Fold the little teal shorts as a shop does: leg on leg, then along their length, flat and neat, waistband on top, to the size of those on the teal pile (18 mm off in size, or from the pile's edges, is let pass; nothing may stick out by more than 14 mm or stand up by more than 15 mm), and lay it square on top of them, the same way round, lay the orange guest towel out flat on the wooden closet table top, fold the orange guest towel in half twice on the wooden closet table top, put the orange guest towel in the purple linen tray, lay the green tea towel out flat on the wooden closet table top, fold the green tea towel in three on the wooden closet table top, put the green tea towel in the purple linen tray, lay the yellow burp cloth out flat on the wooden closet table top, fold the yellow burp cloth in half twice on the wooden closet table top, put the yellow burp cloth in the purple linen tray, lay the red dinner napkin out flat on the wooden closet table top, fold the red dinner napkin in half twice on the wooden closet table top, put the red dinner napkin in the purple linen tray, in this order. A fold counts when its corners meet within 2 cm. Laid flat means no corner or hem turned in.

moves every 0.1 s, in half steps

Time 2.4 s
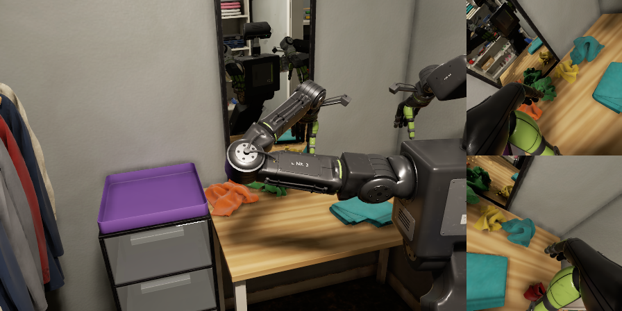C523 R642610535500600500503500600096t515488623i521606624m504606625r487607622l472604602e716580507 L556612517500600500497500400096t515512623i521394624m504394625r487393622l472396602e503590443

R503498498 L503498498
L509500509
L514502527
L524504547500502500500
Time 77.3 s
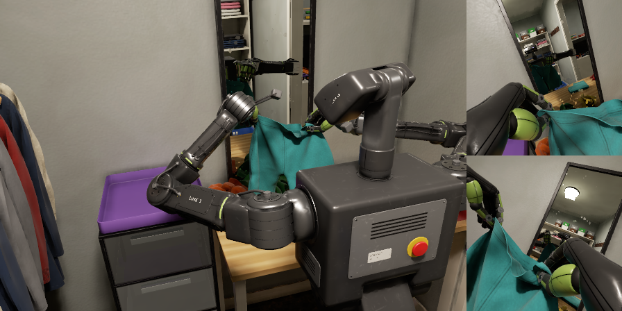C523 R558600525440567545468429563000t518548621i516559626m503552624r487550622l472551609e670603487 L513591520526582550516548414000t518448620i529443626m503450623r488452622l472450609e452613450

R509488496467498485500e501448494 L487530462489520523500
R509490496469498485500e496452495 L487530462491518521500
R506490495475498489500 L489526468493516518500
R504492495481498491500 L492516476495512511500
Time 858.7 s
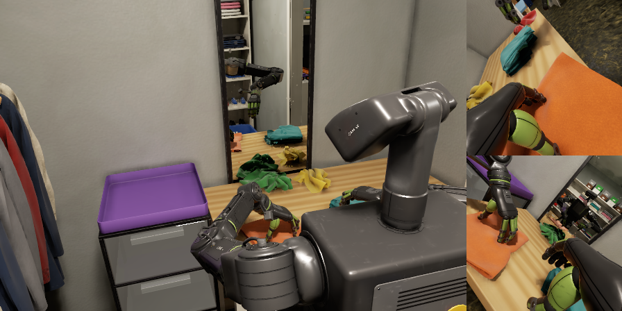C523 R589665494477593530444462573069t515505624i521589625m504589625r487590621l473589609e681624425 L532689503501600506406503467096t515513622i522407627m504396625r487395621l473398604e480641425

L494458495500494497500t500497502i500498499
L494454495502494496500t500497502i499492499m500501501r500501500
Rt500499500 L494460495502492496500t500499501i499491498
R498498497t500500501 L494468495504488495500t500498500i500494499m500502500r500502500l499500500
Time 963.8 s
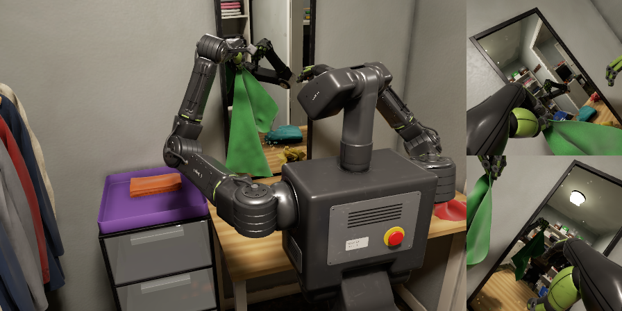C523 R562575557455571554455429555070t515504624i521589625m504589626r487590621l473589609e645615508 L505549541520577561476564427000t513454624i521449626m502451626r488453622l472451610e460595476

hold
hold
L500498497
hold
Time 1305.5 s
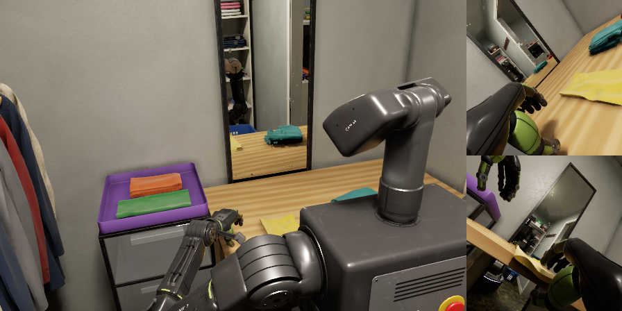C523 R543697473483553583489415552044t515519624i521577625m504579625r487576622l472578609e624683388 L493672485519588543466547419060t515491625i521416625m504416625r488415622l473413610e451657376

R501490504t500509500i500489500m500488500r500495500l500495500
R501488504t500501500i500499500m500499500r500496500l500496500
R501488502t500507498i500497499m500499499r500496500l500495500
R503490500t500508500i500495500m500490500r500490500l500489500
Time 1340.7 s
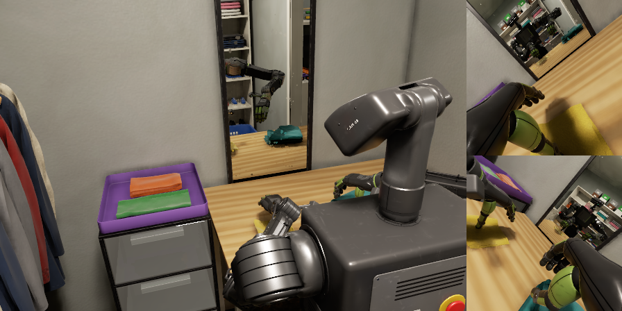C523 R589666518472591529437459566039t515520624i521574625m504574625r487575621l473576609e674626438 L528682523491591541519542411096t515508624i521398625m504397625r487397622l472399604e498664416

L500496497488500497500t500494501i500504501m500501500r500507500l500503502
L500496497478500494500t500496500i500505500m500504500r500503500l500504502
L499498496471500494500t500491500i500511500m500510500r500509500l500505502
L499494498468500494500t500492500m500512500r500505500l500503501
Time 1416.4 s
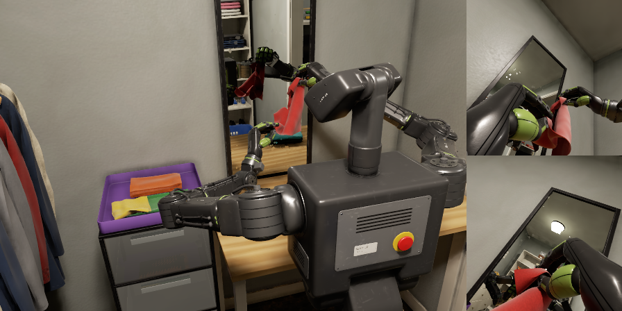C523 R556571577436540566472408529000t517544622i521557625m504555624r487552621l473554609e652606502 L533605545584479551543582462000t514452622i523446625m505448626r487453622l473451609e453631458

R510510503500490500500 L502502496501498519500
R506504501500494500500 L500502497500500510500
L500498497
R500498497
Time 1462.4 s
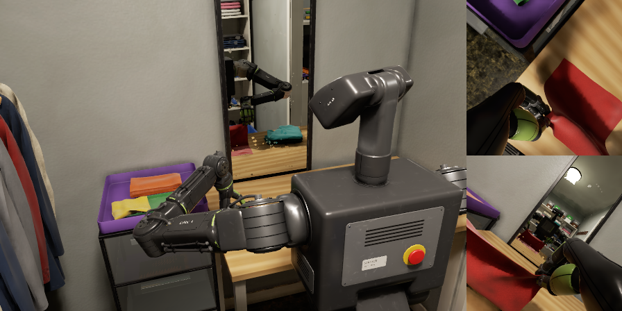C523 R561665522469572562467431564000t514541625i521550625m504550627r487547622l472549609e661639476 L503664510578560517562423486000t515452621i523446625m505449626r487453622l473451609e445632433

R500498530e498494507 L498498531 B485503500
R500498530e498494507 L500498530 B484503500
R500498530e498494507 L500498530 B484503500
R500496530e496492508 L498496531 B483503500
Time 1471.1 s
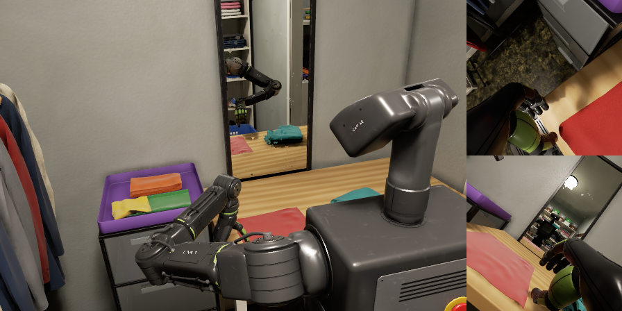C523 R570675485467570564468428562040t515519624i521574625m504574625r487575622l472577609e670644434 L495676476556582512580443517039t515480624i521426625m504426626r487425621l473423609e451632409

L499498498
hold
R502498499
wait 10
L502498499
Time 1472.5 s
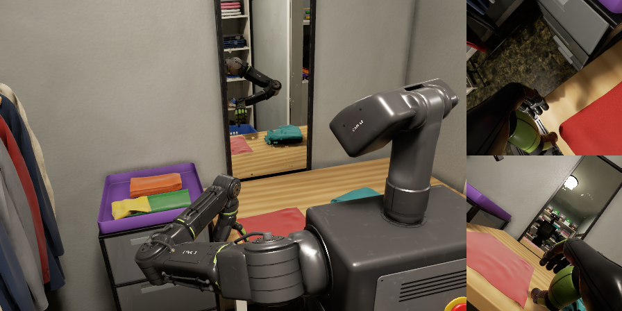C523 R570675485467570564468428562040t515519624i521574625m504574625r487575622l472577609e670644434 L495676476556582512580443517039t515480624i521426625m504426626r487425621l473423609e451632409

L502498499500504503500
L503496500502510506500
L507496502504516509500t500499500i500501500m500501500r500501500l500501500
L508494504505524514500
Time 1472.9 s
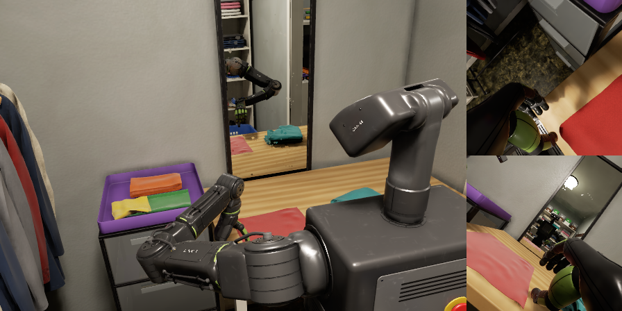C523 R570675485467570564468428562040t515519624i521574625m504574625r487575622l472577609e670644434 L496676477553584509584447509038t515480624i521426625m504426625r487426621l473424609e452632410

L508494504506528515500t500497500i500502500r500502500l500502500
L509494506506530515500t500499500m500501500l500501500
L509496506506530515500t500497500m500501500l500501500
L509494506507528517500t499500500i500501500m500501500r500501500l500501500
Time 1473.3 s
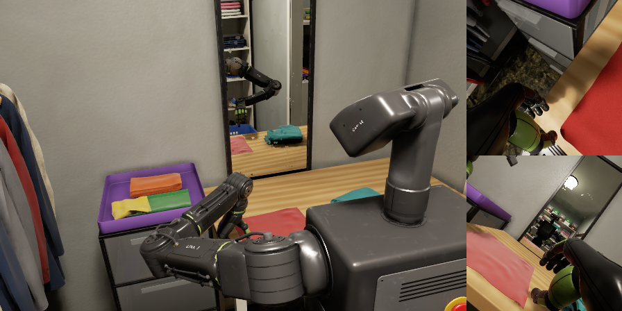C523 R570675485467570564468428562040t515519624i521574625m504574625r487575622l472577609e670644434 L497676478544590502589457487035t515477624i521428625m504428625r487427621l473425609e453630413

L510494503507528517500t500497500i500502500r500501500l500502500e503486510
L510494503506530515500t499500500m500501500r500501500
L510496503506530515500t500497500r500502500l500502500
L510496503506528515500t500501500i500501500m500502500
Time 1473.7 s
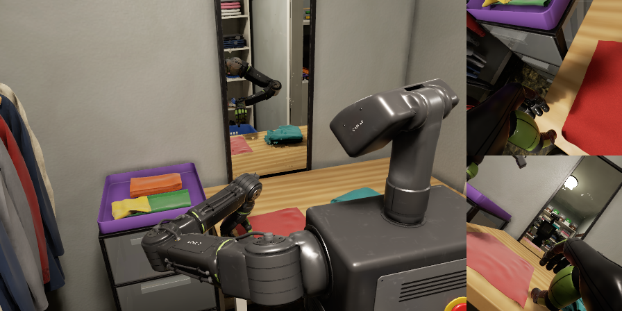C523 R570675485467570564468428562040t515519624i521574625m504574625r487575622l472577609e670644434 L499675479532595498589469466032t515476624i521430625m504429625r487429621l473427609e454628415

L510496503507528517500t500497500i500502500m500501500r500502500
L510496503507530517500t501493498i500504499m500502499l500501500
L510498503505530516500t500497500i500501500m500501500r500501500l500501500
L510498503505528516500t500501500m500502500l500501500
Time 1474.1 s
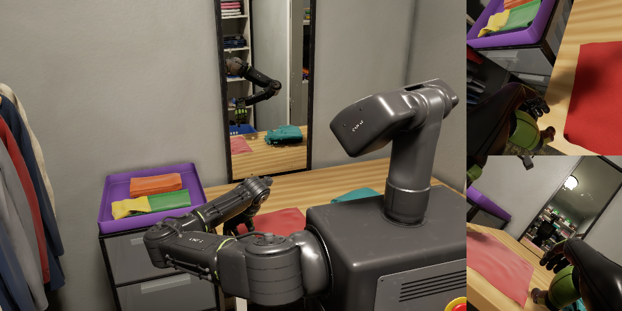C523 R570675485467570564468428562040t515519624i521574625m504574625r487575622l472577609e670644434 L500675480519598496582481446025t515472624i521432625m504430625r487431621l473428609e455627416

L511498502506528515500t500501500i500499500m500500501r500501500l500502500
L511498502506530515500t500495499i500503500m500501500
L510498500506530515500t500498500i500501500r500502500l500502500
L511498502507528517500t500494499i500504499m500502499e500490503
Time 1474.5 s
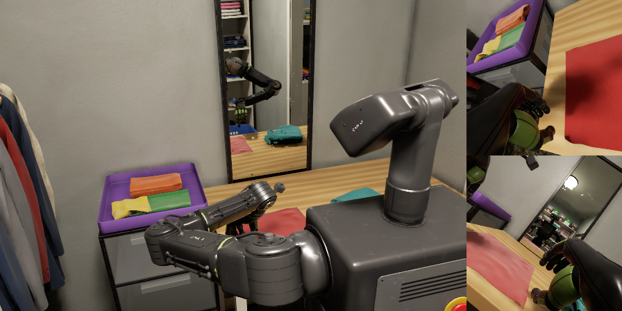C523 R570675485467570564468428562040t515519624i521574625m504574625r487575622l472577609e670644434 L502675481507600497569493428023t515470624i521433625m504431625r487432621l473430609e455626417

L510498503508528514500t500501501i500501500m500501500r500502500l500501500e497488502
Re499496506 L511498502505532511500t500496499i500503499m500502499
L508500501502532506500t500502500i500499500m500500501r500501500l500502500
L508498501501532502500t500495499i500502500m500502500
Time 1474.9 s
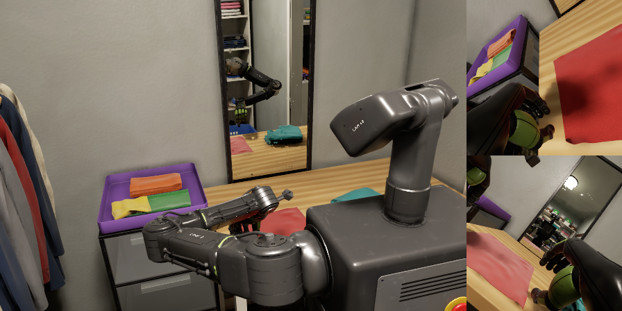C523 R570675485467570564468428562040t515519624i521574625m504574625r487575622l472577609e669643435 L504675482500600500551500414019t515468623i521435624m504433625r487434621l473432609e454624416

L508502501500534500500t500501501i500498501m500499500r500501500
L510504503502534499500t501494499i500503500m500502499
L512506503502534499500t500502500i500499500m500501500r500502500l500501500
L511508502500534500500t500496499i500503500m500503500
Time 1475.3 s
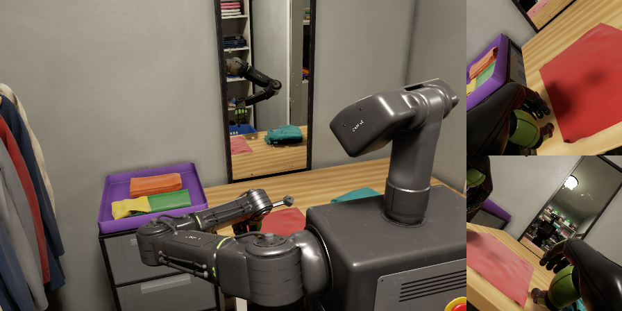C523 R570675485467570564468428562040t515519624i521574625m504574625r487575622l472577609e669643435 L506677483500600500528500404016t516466623i521436625m504434625r487435621l473433609e451623413

L511508502500534500500t499503501i500499500m500499500l500502500
L510510503502532499500t500495499i500503499m500500499
L508512501502532499500t500502501i500501500m500501500r500501500
L510512500500534500500t501495499i500504500m500503500
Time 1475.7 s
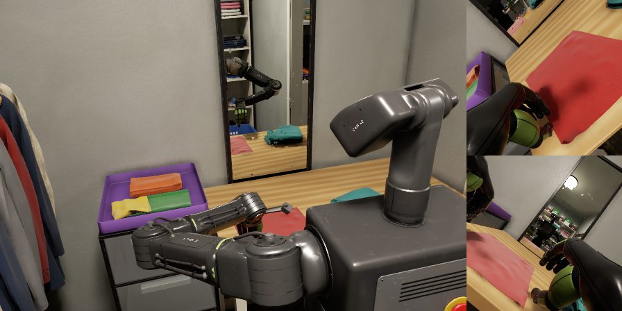C523 R570675485467570564468428562040t515519624i521574625m504574625r487575622l472577609e669643435 L508679484500600500503500400013t515465623i521438625m504435625r488436621l473435609e449624411

L507508500500526500500t501488496i500507498m500505499
L502502499502512499500t500501500i500499500m500499500
Lt499508502i500497501m500500501
hold
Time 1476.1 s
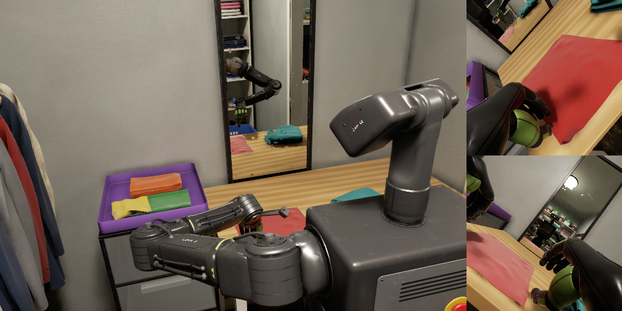C523 R570675485467570564468428562040t515519624i521574625m504574625r487575622l472577609e669643435 L509680484500600501494501400013t515465623i521438625m504436625r488437621l473435609e448624409

L502496499500500500500
Lm500501500
hold
L502502499500508500500i500501500m500501500r500501500l500501500
L504510499500522500500e496492498
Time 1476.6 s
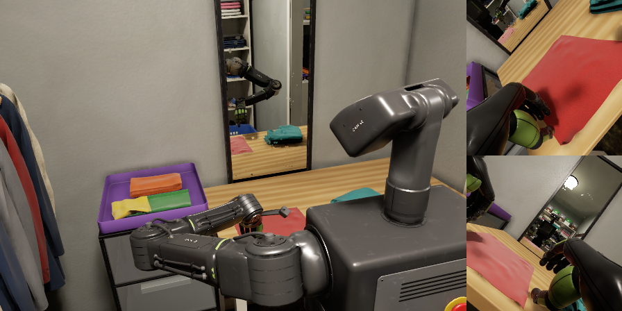C523 R570675485467570564468428562040t515519624i521574625m504574625r487575622l472577609e669643435 L509681484500600501492501400016t515468624i521438625m504438625r488437621l473435609e448623409

L504514499500530500500t500498500r500502500l500502500
L504514499500534500500t501493498i500503499m500502499
L504518499500528500500t500498500i500501500m500501500
L503522500498516501500t501495498i500503499m500502499
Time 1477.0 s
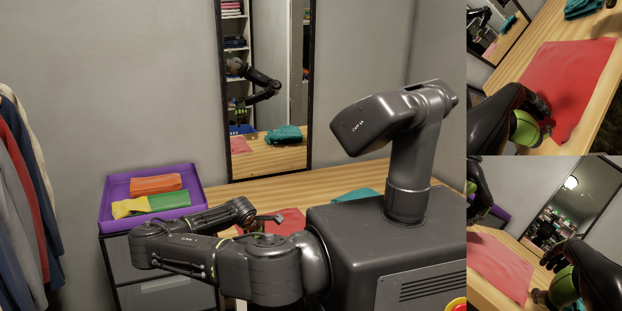C523 R570675485467570564468428562040t515519624i521574625m504574625r487575622l472577609e669643435 L510684484500600500470500405009t515464623i521440625m504439625r488439621l473437609e448622409

L502526499t501493498i500504499m500502499
L502528499496502501500t500503501i500499500m500500501
L500526500496500501500i500497501m500499501
L500516500
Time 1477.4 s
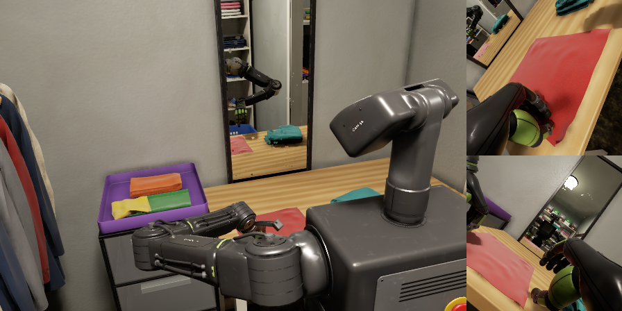C523 R570675485467570564468428562040t515519624i521574625m504574625r487575622l472577609e669643435 L510690484499600497467497406010t516465624i521440625m504440625r488439621l473437609e449625410

L499510498498500501500
L500508497
Lt500503500i500498500m500498500r500498500l499498500
L498504494500502500500i500497500m500497500
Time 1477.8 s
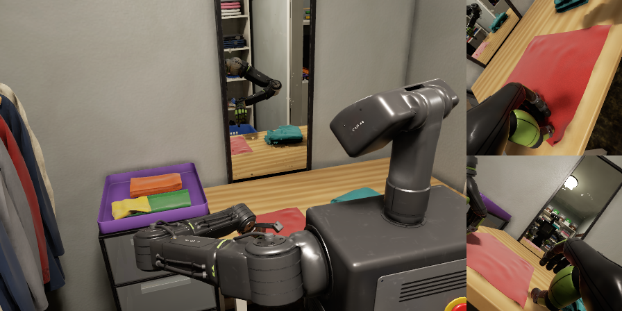C523 R570675485467570564468428562040t515519624i521574625m504574625r487575622l472577609e669643435 L510692484499600497467497406013t515468624i521439625m504439625r488439621l473436609e450625410

L496504491502504499500t500505500i500493500m500493500r500495500l500495500
L495502489i500492501m500492500l500496500
L495502489500502500500t500507500i500489501m500489500r500493500l500494500
L495502489500504500500t500507500
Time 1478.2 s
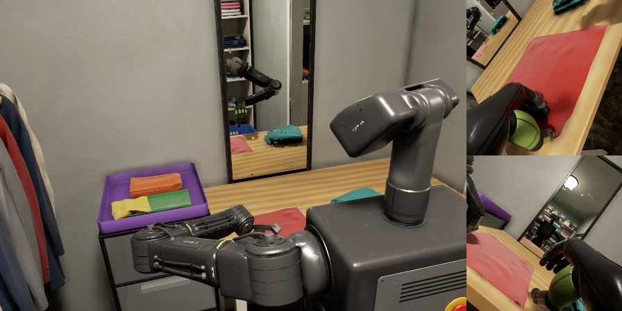C523 R570675485467570564468428562040t515519624i521574625m504574625r487575622l472577609e669643435 L510692483500600498465498406026t515473624i521433625m504431625r488433621l473431609e448625409

L496502491t500507500i500488500r500493500l500493500
L497502490500502500500i500490500
L497502490500502500500t500506500i500488499m500497500r500494500l500493500
L497502490i500490500
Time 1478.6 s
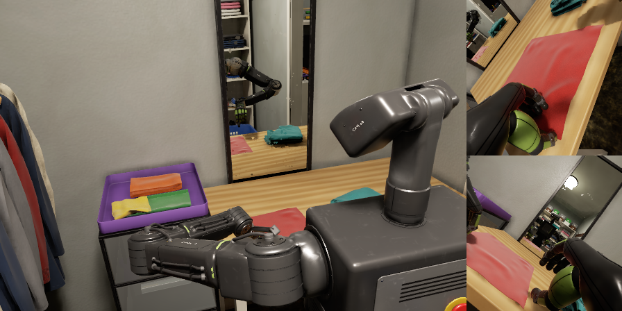C523 R570675485467570564468428562040t515519624i521574625m504574625r487575622l472577609e669643435 L509692482500600499463499407041t515480624i521422625m504425625r487426621l473423609e447625407

L497502490500502500500t500507500i500489500m500493501r500493500l500494500
L496502488i500497501m500494501r500495500
L496502488t500508500i500496500m500490501r500493500l500493500
L496504488i500501500m500491500
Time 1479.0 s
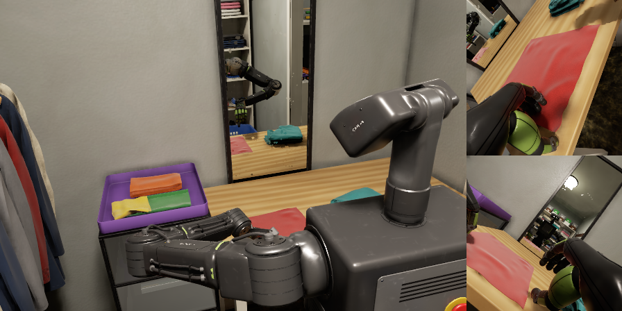C523 R570675485467570564468428562040t515519624i521574625m504574625r487575622l472577609e669643435 L508692480500600499462499408056t515487624i521413625m504418625r487418621l472416609e446625405

L496500491498502501500t500506500i500499500m500489500r500494500l500494500
L496492491t500504500m500490500
L497482492500500500500t500504500i500499500m500491500r500496500l500498500
L500468493502500499500m500499500l500499500
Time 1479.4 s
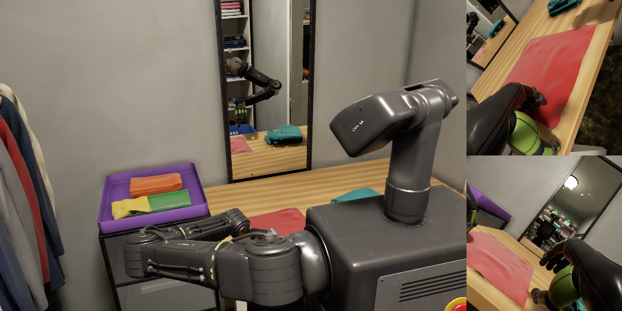C523 R570675485467570564468428562040t515519624i521574625m504574625r487575622l472577609e669643435 L507691478500600499461499408069t515493624i521412625m504407625r487413621l472410609e445624404

L500462493m500503500l500499500e492478496
L499464496502500499500m500505500e493478498
L500470497t500501500i500499500r500499500l500499500
L502478496502500499500
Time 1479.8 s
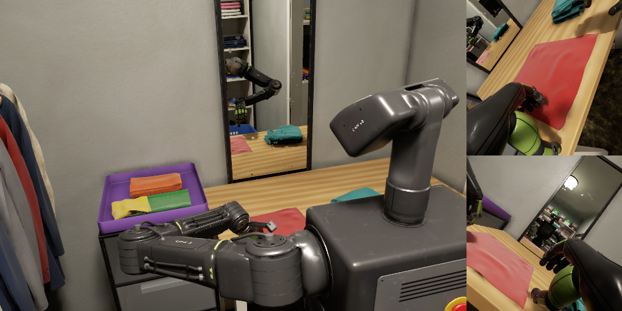C523 R570675485467570564468428562040t515519624i521574625m504574625r487575622l472577609e669643435 L507684478500600500461500408069t515495624i521412625m504410625r487411621l472410609e444620403

L500484497
hold
hold
hold
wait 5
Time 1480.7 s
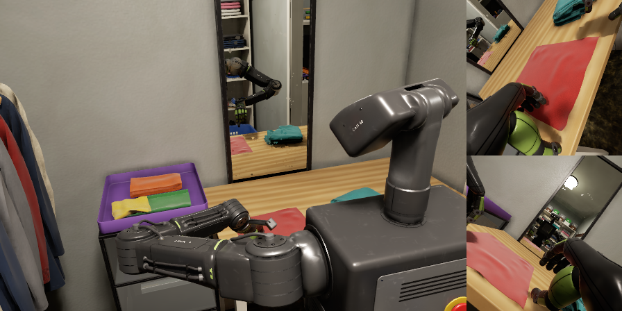C523 R570675485467570564468428562040t515519624i521574625m504574625r487575622l472577609e669643435 L507682478501600501461501408069t515495624i521411625m504411625r487411621l472409609e443620403

hold
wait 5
R500500497497500500500t500497500i500503500m500503500r500503500l500503500 L502498493507496500500t500501500i500499500m500499500r500498500l500499500
R502500499496500498500t500494500i500506500m500506500r500506500l500506500 L503498488513492498500t500504500i500496500m500496500r500496500l500496499
R500504500492502496500t500492500i500508500m500508500r500508500l500507500 L503500480519486496500
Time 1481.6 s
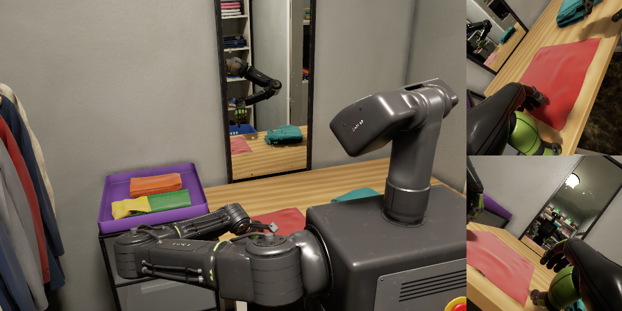C523 R570676485468571562467430563048t515515624i521578625m504578625r487579622l472581609e669643435 L508682476502600507465507407074t515497624i521409625m504408625r487408621l472407608e442621401

R498508501489502495500t500495500i500505500m500505500r500505500 L505502476524482495500t500505500i500495500m500495500r500496500l500496498
R498512501488502494500t500491500i500509500m500509500r500509500l500508499 L505506476525480494500t500504500i500496500r500496500l500497499
R500514500488502494500t500495500i500505500m500504500r500504500l500504500 L506508481525480494500t500505500i500495500m500495500r500495500l500496498
R500518500488502494500t501488500i500512500m500512500r500512500l501508498 L504512482526480496500t500504500i500496500r500496500
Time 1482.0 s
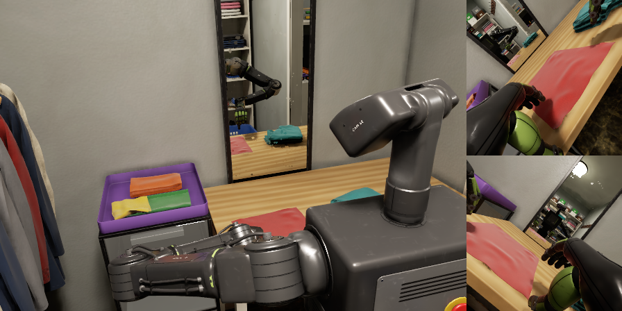C523 R570679485472578556465438570064t514507624i521587625m504587625r487587622l472589609e668643436 L509684473503597526480526406085t515503624i521403625m504403625r487403621l472403606e441629393

R503520500488500494500t501495500i500504500m500504500r500504500l501501500 L505514484526480496500t500505500i500496500m500495500r500495500l500497498
R503522500488500494500t500487500i499510500m500513500r500512500l500509496 L502516486528480494500t500504500i500497500m500496500r500496500l499495498
R503524500491502494500t500494500i500505500m500505500r500505500l499506498 L502516489528480494500t500503500i500497501m500496501r500496500l499494497
R500528500492502496500t500492500i500506501m500509500r500509499l499509496 L501522492524484495500r500498500
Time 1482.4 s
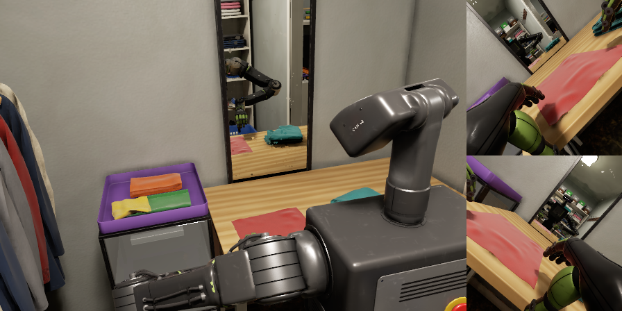C523 R571685486476583550463445575087t515495625i521597626m504598625r487598622l472598606e667643437 L509687471502589545495545411095t515508624i521398625m504398625r487397622l472400605e443639386

R499534498t500496499i500504500l500504498 L502526496520488497500m500499500e516538488
R500538497i500504500l500503498e492512499 L502534496520488500500e519536491
R500540497 L502538496517490500500e522538489
R500534497500500500500l500501500 L502534496513494501500e517532490
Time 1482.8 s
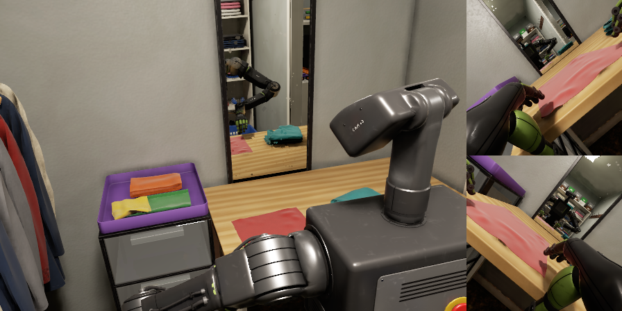C523 R570694485476584548463446576095t515491624i521602626m504602625r487602621l472602603e665646437 L509696471499582557502557418096t515508624i521398625m504398625r487397622l473400605e448649383

R500530497 L500528497508496501500
R500524497 L500520497
R500518500 L502516499
R500516500 L502514499
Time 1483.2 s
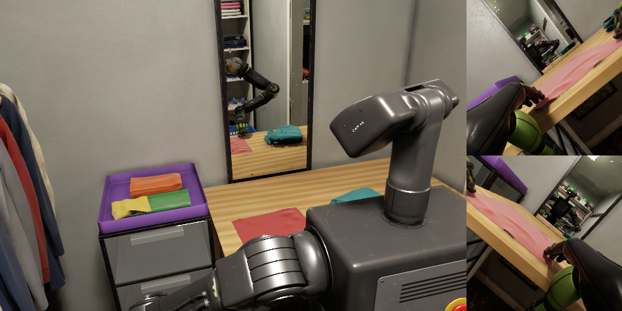C523 R570699486476584548463446576096t515491624i521602625m504602625r487602621l472601604e664648436 L509699471498581558503558419096t515508624i521398625m504398625r487397622l473400605e449651383

R499512498 L500512500
R500506497 L500508500
R502502499
L500502497
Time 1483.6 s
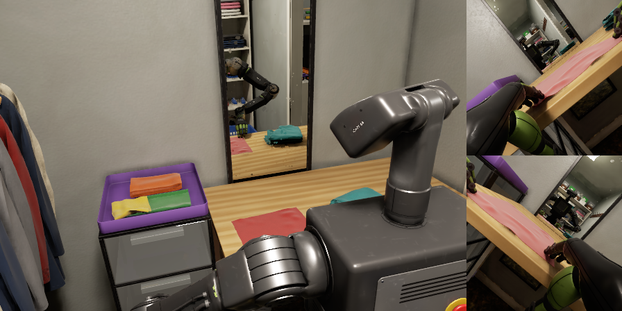C523 R570700485476584549463446576096t515491624i521603625m504603625r487602621l472601604e664649436 L509701471498581559503559419096t515508624i521397625m504396625r487397622l473400605e450652382

hold
Lm500502501
hold
Ri499498500m500498500 Li500502501
R502502496503500500500 L502502496502500499500
R502502493504500502500i499498501 L502502493504500499500m500503501
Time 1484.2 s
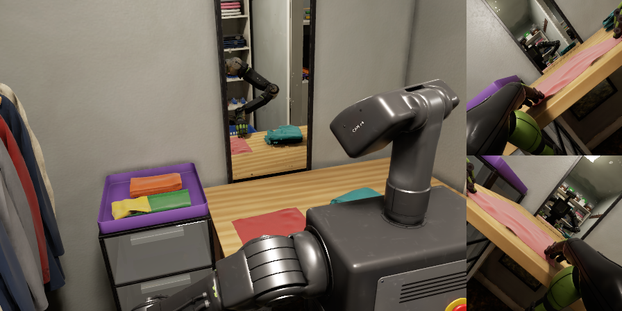C523 R570700485476583550463445575096t515491624i520603625m504603625r487602621l472601604e664649435 L510701470498580560503560420096t515508624i521397625m504396625r487397622l472400605e450653382

R502506489508500504500i500498501 L502506489508500501500i500502501
R502508486515500507500 L502508486513500501500
R503510483516500508500 L504508485516500501500i500502501m501504500
R503510483516502508500i500497501m500497501 L504510485516500501500i500501500m501500500r500502500l499500500
